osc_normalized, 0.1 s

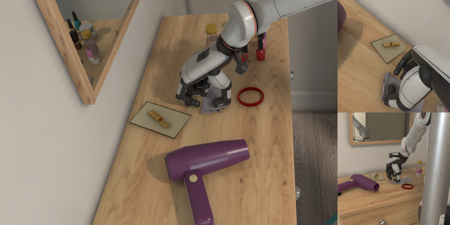R 625 -167 904, -5 0 -100, 100 1 -5, 17, tips 25 40 154, 24 94 157, 9 62 105, -14 57 94, -31 56 85. Camera 456 592 1664, 25 -67 -70, -97 -18 -17

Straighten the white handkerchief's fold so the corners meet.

[0.000, 0.000, 0.000, 0.000, 0.000, 0.000, 0.79, 0.000, 0.017, 0.000, 0.006, -0.018, 0.005, 0.000, 0.000, 0.000, 0.000, 0.000, 0.000, 0.000, 0.000, 0.000]
